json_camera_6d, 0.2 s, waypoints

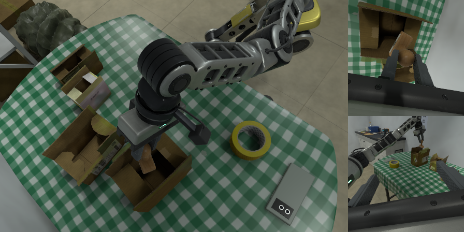R 1 -680 675, 12 94 -33, -98 5 -21, 110. L -60 65 470, -24 62 75, -69 43 -58, 29. Camera 718, -6 -39 -92
{"right": {"position": [0.001, -0.680, 0.675], "rotation": [0.183, -0.350, -0.919, -0.976, 0.049, -0.213], "gripper": 0.110}, "left": {"position": [-0.060, 0.065, 0.470], "rotation": [0.680, 0.656, -0.328, -0.694, 0.430, -0.577], "gripper": 0.029}}

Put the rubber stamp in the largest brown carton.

{"right": {"position": [0.001, -0.679, 0.675], "rotation": [0.183, -0.350, -0.919, -0.976, 0.050, -0.213], "gripper": 0.110}, "left": {"position": [-0.060, 0.075, 0.486], "rotation": [0.680, 0.656, -0.328, -0.694, 0.430, -0.577], "gripper": 0.019}}
